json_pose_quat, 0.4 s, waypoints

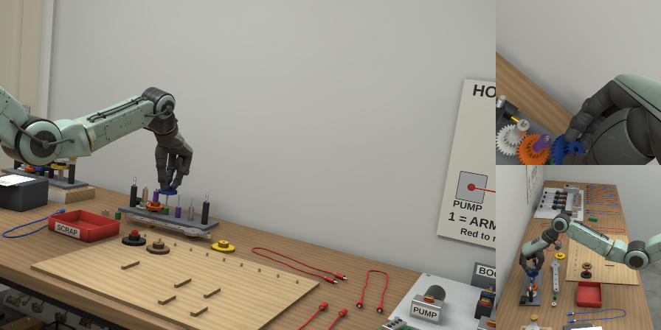R 839 -86 102, 0 1 -100, 99 12 0, 13, tips 19 39 148, 31 69 149, 8 72 150, -13 51 67. Base. Camera -389 -1023 439, 86 48 -17, 50 -86 12
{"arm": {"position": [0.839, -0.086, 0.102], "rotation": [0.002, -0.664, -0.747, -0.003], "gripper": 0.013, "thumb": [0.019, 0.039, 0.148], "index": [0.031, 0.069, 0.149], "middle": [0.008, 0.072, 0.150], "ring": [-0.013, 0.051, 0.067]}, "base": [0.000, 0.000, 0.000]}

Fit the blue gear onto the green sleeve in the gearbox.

{"arm": {"position": [0.839, -0.086, 0.098], "rotation": [0.001, -0.664, -0.747, -0.003], "gripper": 0.000, "thumb": [0.020, 0.050, 0.145], "index": [0.029, 0.065, 0.148], "middle": [0.008, 0.066, 0.147]}}
